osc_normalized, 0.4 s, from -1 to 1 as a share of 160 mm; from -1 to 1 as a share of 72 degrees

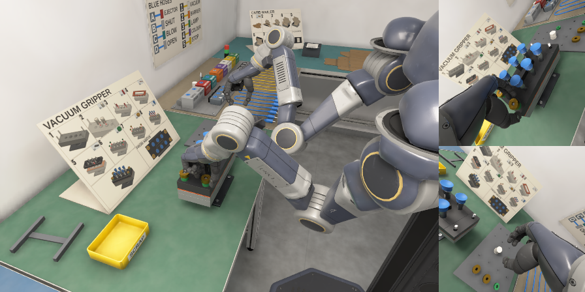R 490 -248 993, 1 0 -100, 98 21 1, 32, tips 15 23 124, 24 70 125, 7 70 126, -10 40 66, -21 39 60. L 453 91 934, 0 0 -100, -89 45 0, 35, tips 15 -22 124, 24 -72 126, 6 -72 125, -10 -41 66, -21 -39 59. Base. Camera 210 572 1411, 32 -75 -57, -92 -40 0

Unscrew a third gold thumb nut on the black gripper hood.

[0.000, 0.000, 0.000, 0.000, 0.000, 0.000, 0.33, 0.000, 0.000, 0.000, 0.000, 0.000, 0.000, 0.000, 0.000, 0.000, 0.000, 0.000, 0.000, 0.000, 0.000, 0.000, 0.000, 0.000, 0.000, 0.000, 0.000, 0.000, 0.52, 0.000, -0.038, 0.000, 0.000, 0.041, 0.003, 0.000, 0.039, 0.000, 0.000, 0.000, 0.000, 0.000, 0.000, 0.000, 0.000, 0.000, 0.000]
